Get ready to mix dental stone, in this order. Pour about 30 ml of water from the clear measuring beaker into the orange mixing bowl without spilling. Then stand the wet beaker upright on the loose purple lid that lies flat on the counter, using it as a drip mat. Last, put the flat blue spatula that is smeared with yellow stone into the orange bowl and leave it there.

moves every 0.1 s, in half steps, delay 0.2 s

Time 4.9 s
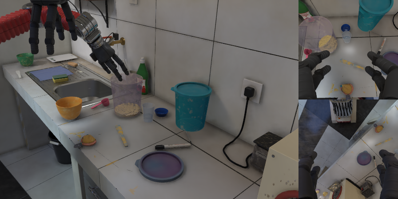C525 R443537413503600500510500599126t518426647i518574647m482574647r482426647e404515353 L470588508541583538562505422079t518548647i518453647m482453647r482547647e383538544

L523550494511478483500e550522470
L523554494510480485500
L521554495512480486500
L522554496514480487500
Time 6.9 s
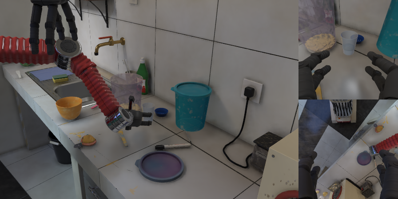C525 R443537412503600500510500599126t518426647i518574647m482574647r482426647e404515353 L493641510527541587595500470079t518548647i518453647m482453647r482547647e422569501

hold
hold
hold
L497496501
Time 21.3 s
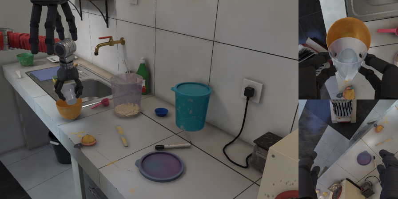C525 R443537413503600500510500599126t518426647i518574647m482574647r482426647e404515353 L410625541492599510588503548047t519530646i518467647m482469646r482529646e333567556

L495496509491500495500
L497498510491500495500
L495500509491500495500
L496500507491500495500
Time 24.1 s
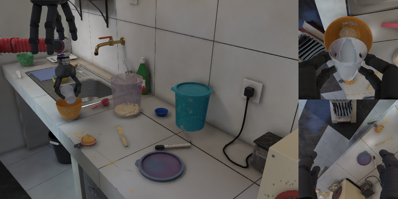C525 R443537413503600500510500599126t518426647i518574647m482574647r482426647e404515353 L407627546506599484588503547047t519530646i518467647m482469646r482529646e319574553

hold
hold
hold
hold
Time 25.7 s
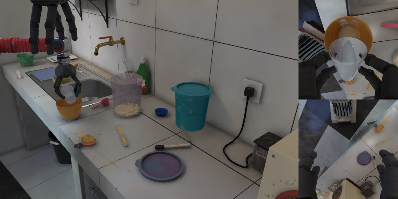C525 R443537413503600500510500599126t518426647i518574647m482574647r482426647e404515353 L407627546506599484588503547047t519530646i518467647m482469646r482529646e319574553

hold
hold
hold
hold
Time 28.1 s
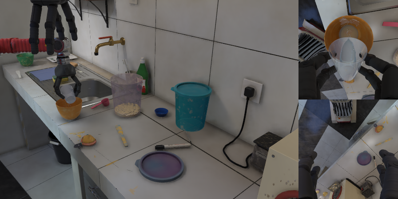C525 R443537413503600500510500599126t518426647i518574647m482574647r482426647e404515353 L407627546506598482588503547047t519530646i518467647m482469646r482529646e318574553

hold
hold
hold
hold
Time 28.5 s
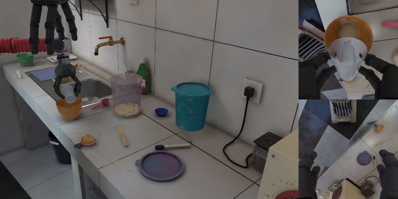C525 R443537413503600500510500599126t518426647i518574647m482574647r482426647e404515353 L407627546506598482588503547047t519530646i518467647m482469646r482529646e318574553

hold
hold
hold
hold
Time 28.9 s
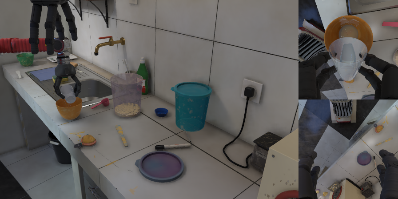C525 R443537413503600500510500599126t518426647i518574647m482574647r482426647e404515353 L407627546506598482588503547047t519530646i518467647m482469646r482529646e318574553

hold
hold
hold
hold
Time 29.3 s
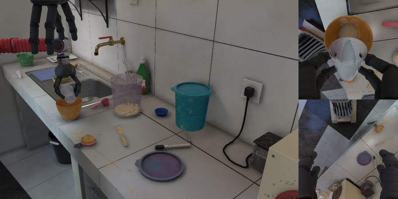C525 R443537413503600500510500599126t518426647i518574647m482574647r482426647e404515353 L407627546506598482588503547047t519530646i518467647m482469646r482529646e318574553

hold
L498498499502500501500
L499496497505500503500
L503494495509500505500
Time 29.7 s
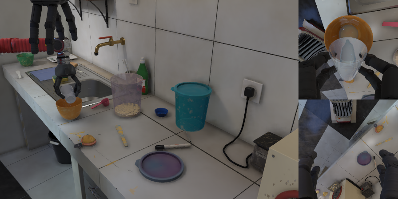C525 R443537413503600500510500599126t518426647i518574647m482574647r482426647e404515353 L407627546506598482588503547047t519530646i518467647m482469646r482529646e318574553

L506494494512500507500
L505494491516500508500
L504494488519500510500
L505492487519500510500
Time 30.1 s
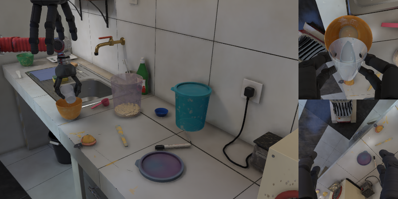C525 R443537413503600500510500599126t518426647i518574647m482574647r482426647e404515353 L408626545503599487588503548047t519530646i518467647m482469646r482529646e321573554

L507494488519500510500
L506494489521500511500
L506494489521500511500
L505492487519500510500
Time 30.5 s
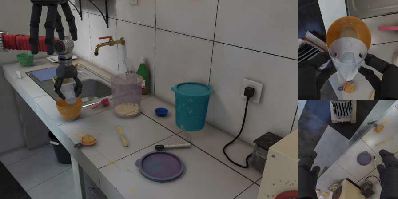C525 R443537413503600500510500599126t518426647i518574647m482574647r482426647e404515353 L409625543496600501588503548047t519530646i518467647m482469646r482529646e327569556

L506490485519500510500
L506490485519500510500
L505490487519500510500
L504492488518500509500
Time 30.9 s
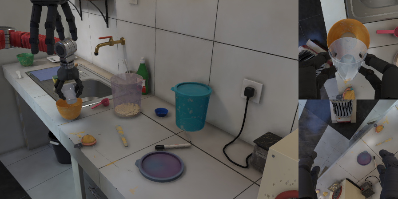C525 R443537413503600500510500599126t518426647i518574647m482574647r482426647e404515353 L410624540489598515587503548047t519530646i518467647m482469646r482529646e337564557

L506494489514500507500
L504496493511500506500
L502496496507500504500
L501496498
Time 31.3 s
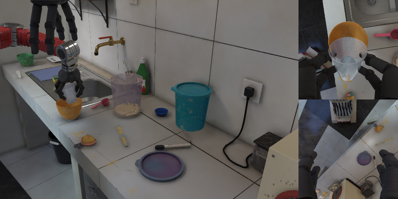C525 R443537413503600500510500599126t518426647i518574647m482574647r482426647e404515353 L412623538482595527587502549047t519530646i518467647m482469646r482529646e346561557

hold
hold
hold
hold
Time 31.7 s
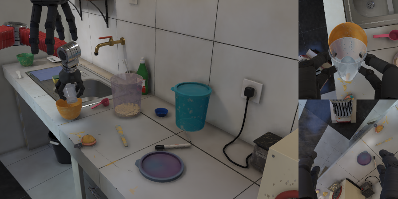C525 R443537413503600500510500599126t518426647i518574647m482574647r482426647e404515353 L412622537481593531587502549047t519530646i518467647m482469646r482529646e349561557

hold
hold
hold
hold
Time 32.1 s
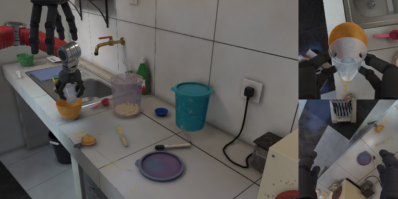C525 R443537413503600500510500599126t518426647i518574647m482574647r482426647e404515353 L412622537481593530587502549047t519530646i518467647m482469646r482529646e349561557

hold
hold
hold
hold
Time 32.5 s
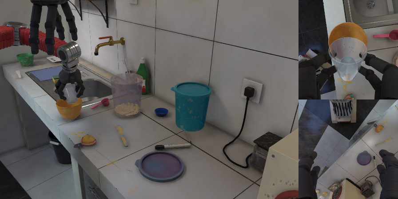C525 R443537413503600500510500599126t518426647i518574647m482574647r482426647e404515353 L412622537481593530587502549047t519530646i518467647m482469646r482529646e349561557

hold
hold
hold
hold
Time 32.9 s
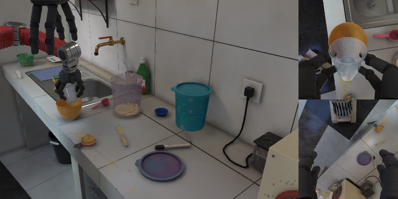C525 R443537413503600500510500599126t518426647i518574647m482574647r482426647e404515353 L412622537481593530587502549047t519530646i518467647m482469646r482529646e349561557

Li501522494m501522493r501481495
hold
hold
hold
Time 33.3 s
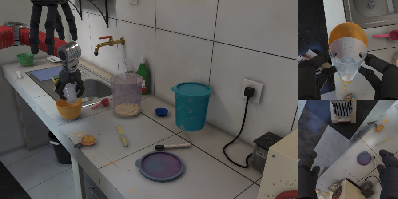C525 R443537413503600500510500599126t518426647i518574647m482574647r482426647e404515353 L412622537481593530587502549047t519530646i518467647m482469646r482529646e349561557

hold
hold
Lt500484496i501522495m501522494r501481495
L497498501498500499500
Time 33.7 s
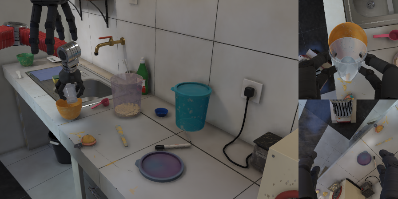C525 R443537413503600500510500599126t518426647i518574647m482574647r482426647e404515353 L412622537481593530587502549047t519531646i518468646m482469646r482529646e349561557

L497498501496500498500
L496500503495500497500
L495500504493500496500
L495500504491500495500
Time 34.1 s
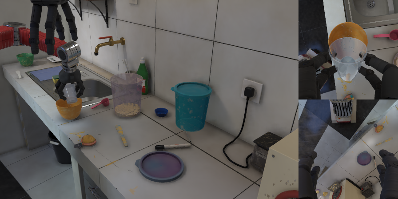C525 R443537413503600500510500599126t518426647i518574647m482574647r482426647e404515353 L412622537481594529587502549047t519531646i518467647m482469646r482529646e348561557

L496500507491500495500
L496500507489500494500e473516499
L494500506489500494500
L493500505488500493500
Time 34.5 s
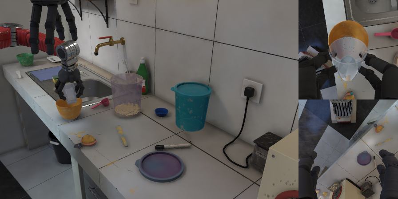C525 R443537413503600500510500599126t518426647i518574647m482574647r482426647e404515353 L412623538484596524587502549047t519531646i518467647m482469646r482529646e344562557

L494500506488500493500
L496500507488500493500
L495500509488500493500
L495502509489500492500
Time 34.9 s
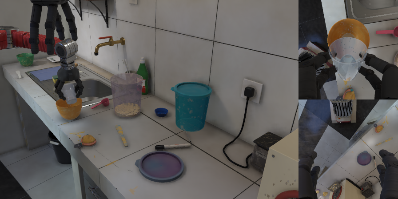C525 R443537413503600500510500599126t518426647i518574647m482574647r482426647e404515354 L411624540488598516587503548047t519531646i518467647m482469646r482529646e338565557

L494502508488500493500
L494500508489500494500
L494500508489500494500i501522495m501522494r501481495
L494500506488500493500i501522495m501522494r501481495
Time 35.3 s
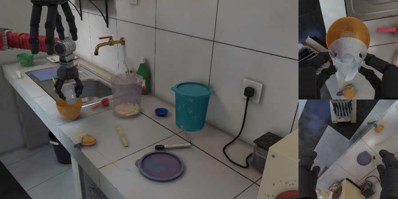C525 R443537413503600500510500599126t518426647i518574647m482574647r482426647e404515354 L410625541493599507588503548047t519531646i518467647m482469646r482529646e332567556

L494500506488500493500i501522495m501522494r501481495
L496502507488500493500i501522495m501522494r501481495
L496502507488500493500i501522495m501522494r501481495
L496500507488500493500i501522495m501522494r501481495
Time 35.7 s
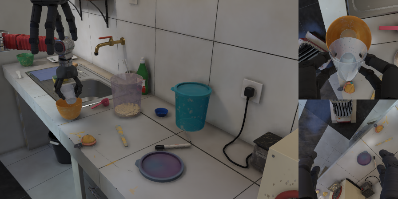C525 R443537413503600500510500599126t518426647i518574647m482574647r482426647e404515354 L409625543497600499588503548047t519531646i518467647m482469646r482529646e327569556

L497500505489500492500i501522495m501522494r501481495
L500500504489500492500i501522495m501522494r501481496e483518493
L498500504489500494500i501522495m501522494r501481496
L496500503489500494500i501522495m501522494r501481495
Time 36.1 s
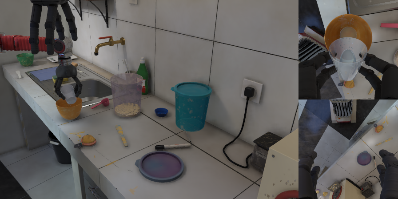C525 R443537413503600500510500599126t518426647i518574647m482574647r482426647e404515354 L408626544502600490588503547047t519531646i518467647m482469646r482529646e322571554

L495500504489500494500i501522495m501522494r501480495
L495498504489500494500i501522495m501522494r501480495
L496498503493500496500i501522495m501522494r501480495
L498498499495500497500i501522495m501522494r501480495
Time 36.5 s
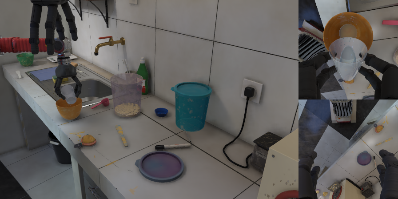C525 R443537413503600500510500599126t518426647i518574647m482574647r482426647e404515354 L408627545506598483588503547047t519531646i518468647m482469646r482529647e319574553

L500498500496500498500i501522495m501522494r501480495
L500498500496500498500i501522495m501522494r501480495
Li501522495m501522494r501480495
Li501522495m501522494r501480495
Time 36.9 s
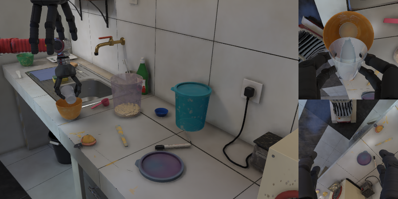C525 R443537413503600500510500599126t518426647i518574647m482574647r482426647e404515354 L408627545508597478588503547047t519531646i518467647m482469646r482529647e318575553

Li501522495m501522494r501480495
Li501522495m501522494r501480495
Li501522495m501522494r501480495
Li501522495m501522494r501480495
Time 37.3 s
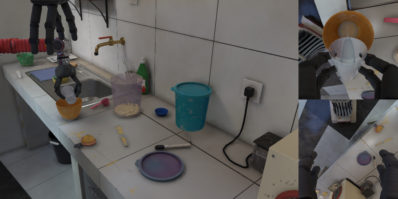C525 R443537413503600500510500599126t518426647i518574647m482574647r482426647e404515354 L408627545509597477588503547047t519531646i518467647m482469646r482529647e318575553

Li501522495m501522494r501480495
Li501522495m501522494r501480495
Li501522495m501522494r501480495
Li502522495m501522494r502480495
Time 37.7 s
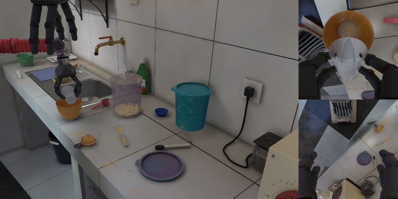C525 R443537413503600500510500599126t518426647i518574647m482574647r482426647e404515354 L408627545509597477588503547047t519531646i518467647m482469646r482529647e318575553

Li502522495m501522494r502480495
Li502522495m501522494r502480495
Li502522495m502522494r502480495
Li502522495m502522494r502480495
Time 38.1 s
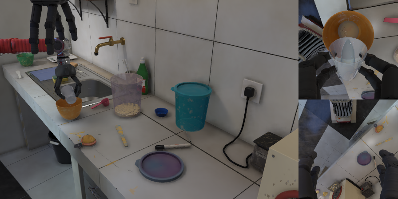C525 R443537413503600500510500599126t518426647i518574647m482574647r482426647e404515354 L408627545509597477588503547047t519531646i518467647m482469646r482529647e318575553

Li502522495m502522494r502480495
Li502522495m502522494r502480495
Li502522495m502522494r502480495
Li502522495m502522494r502480495
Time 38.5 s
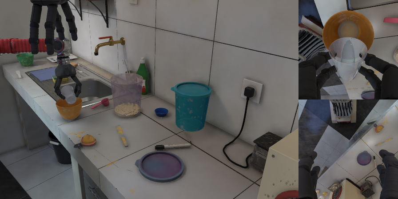C525 R443537413503600500510500599126t518426647i518574647m482574647r482426647e404515354 L408627545509597477588503547047t519531646i518467647m482469646r482529647e318575553

Li502522495m502522494r502480495
Li502522495m502522494r502480495
Li502522495m502522494r502480495
Li502522495m502522494r502480495
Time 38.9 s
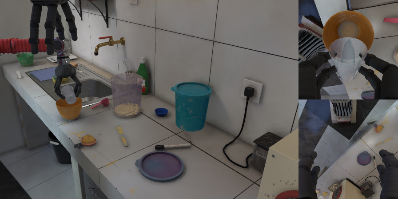C525 R443537413503600500510500599126t518426647i518574647m482574647r482426647e404515354 L408627545509597477588503547047t519531646i518467647m482469646r482529647e318575553

Li502522495m502522494r502480495
Li502522495m502522494r502480495
Li502522495m502522494r502480495
Li502522495m502522494r502480495
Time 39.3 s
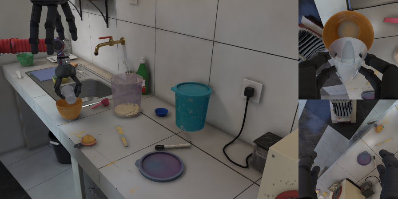C525 R443537413503600500510500599126t518426647i518574647m482574647r482426647e404515354 L408627545509597477588503547047t519531646i518467647m482469646r482529647e318575553

Li502522495m502522494r502480495
Li502522495m502522494r502480495
Li502522495m502522494r502480495
Li502522495m502522494r502480495
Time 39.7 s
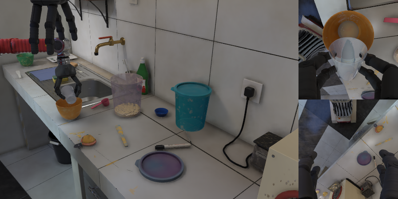C525 R443537413503600500510500599126t518426647i518574647m482574647r482426647e404515354 L408627545509597477588503547047t519531646i518467647m482469646r482529647e318575553

Li502522495m502522494r502480495
Li502522495m502522494r502480495
Li502522495m502522494r502480495
Li502522495m502522494r502480495
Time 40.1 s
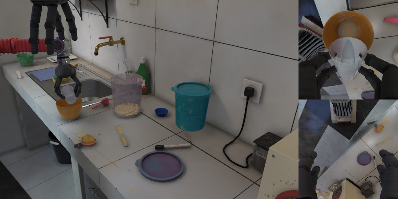C525 R443537413503600500510500599126t518426647i518574647m482574647r482426647e404515354 L408627545509597477588503547047t519531646i518467647m482469646r482529647e318575553

Li502522495m502522494r502480495
Li502522495m502522494r502480495
Li502522495m502522494r502480495
Li502522495m502522494r502480494
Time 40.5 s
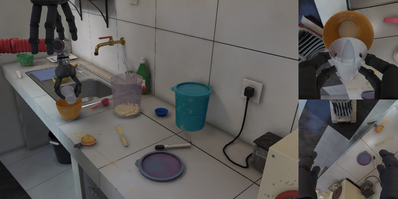C525 R443537413503600500510500599126t518426647i518574647m482574647r482426647e404515354 L408627545509597477588503547047t519531646i518467647m482469646r482529647e318575553

Li502522495m502522494r502480494
Li502522495m502522494r502480495
Li502522495m502522494r502480495
Li502522495m502522494r502480495
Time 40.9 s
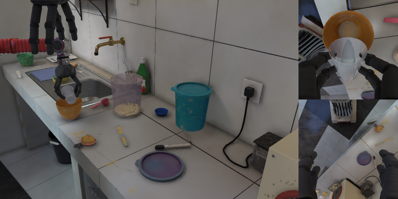C525 R443537413503600500510500599126t518426647i518574647m482574647r482426647e404515354 L408627545509597477588503547047t519531646i518467647m482469646r482529647e318575553

Li502522495m502522494r502480495
Lt499484496i502522495m502522494r502480495
Li502522495m502522494r502480495
Li502522495m502522494r502480495
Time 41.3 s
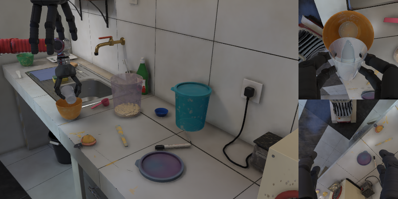C525 R443537413503600500510500599126t518426647i518574647m482574647r482426647e404515354 L408627545509597477588503547047t519531646i518467647m482469646r482529647e318575553

Li502522495m502522494r502480495
Li502522495m502522494r502480495
Li502522495m502522494r502480495
Li502522495m502522494r502480495
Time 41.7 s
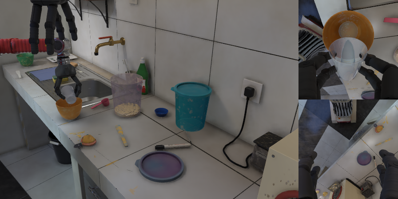C525 R443537413503600500510500599126t518426647i518574647m482574647r482426647e404515354 L408627545509597477588503547047t518531646i518468647m482469646r482529647e318575553

Li502522495m502522494r502480495
Li502522495m502522494r502480495
Li502522495m502522494r502480495
Li502522495m502522494r502480495
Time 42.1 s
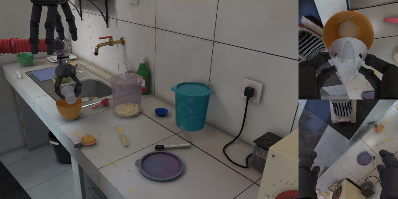C525 R443537413503600500510500599126t518426647i518574647m482574647r482426647e404515354 L408627545509597477588503547047t518531646i518468647m482469646r482529647e318575553

Li502521495m502522494r502480495
Li502521495m502522494r502480495
Li502522495m502522494r502480495
L498496499502500501500i502522495m501522494r502480495
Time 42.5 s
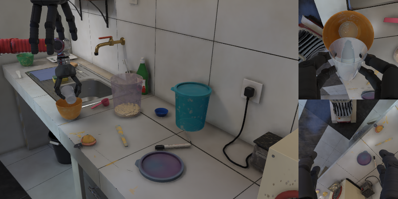C525 R443537413503600500510500599126t518426647i518574647m482574647r482426647e404515354 L408627545509597477588503547047t518531646i518468647m482469646r482529647e318575553

L498496499505500503500i501522495m501522494r501480495
L499494497509500505500i501522495m501522494r501480495
L500494496512500507500i501521495m501522494r501480495
L501494494516500508500i501522495m501522494r501480495
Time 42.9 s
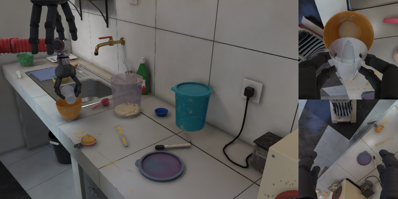C525 R443537413503600500510500599126t518426647i518574647m482574647r482426647e404515354 L408627545508597479588503547047t518531646i518468647m482469646r482529647e318574553

L504494493518500509500i501522495m501522494r501480495
L505492491519500510500i501522495m501522494r501480495
L505492491519500510500i501522495m501522494r501480495
L505492491519500510500i501521495m501522494r501480495
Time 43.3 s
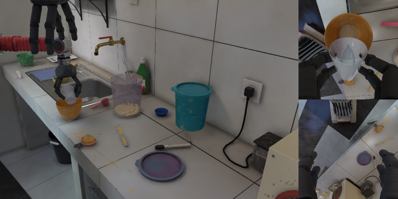C525 R443537413503600500510500599126t518426647i518574647m482574647r482426647e404515354 L408626544503599489588503548047t518531646i518468647m482469646r482529647e322571554

L506494489519500510500i501521495m501522494r501480495
L506494489519500510500i501522495m501522494r501480495
L506492489519500510500i501522495m501522494r501480495
L504492488519500510500i501522495m501522494r501480494
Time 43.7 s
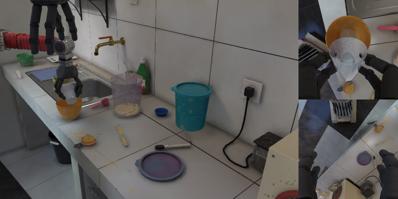C525 R443537413503600500510500599126t518426647i518574647m482574647r482426647e404515354 L410625542495600503588503548047t518531646i518468647m482469646r482529647e329567556

L504492488519500510500
L505492487518500509500
L505492487518500509500
L503494490516500508500
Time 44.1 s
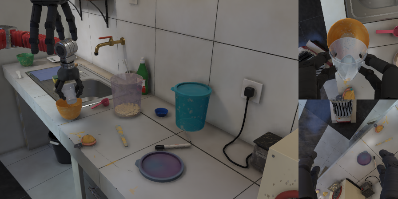C525 R443537413503600500510500599126t518426647i518574647m482574647r482426647e404515354 L411624540488598517587502548047t518531646i518468647m482469646r482529647e338564557

L504494493514500507500
L503496495509500505500
L500496496504500505500
hold
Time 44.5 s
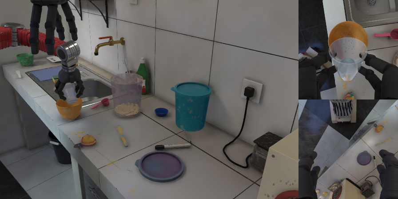C525 R443537413503600500510500599126t518426647i518574647m482574647r482426647e404515354 L412623537482594528587502549047t518531646i518467647m482469646r482529647e347561557

L497496501502500501500
hold
hold
L498498499
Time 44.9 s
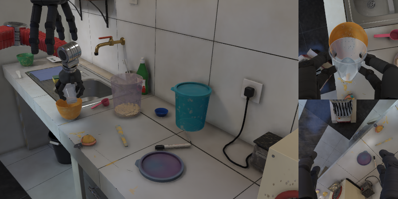C525 R443537413503600500510500599126t518426647i518574647m482574647r482426647e404515354 L412622537480593530587503549047t518531646i518467647m482469646r482529647e349561557

hold
hold
hold
hold
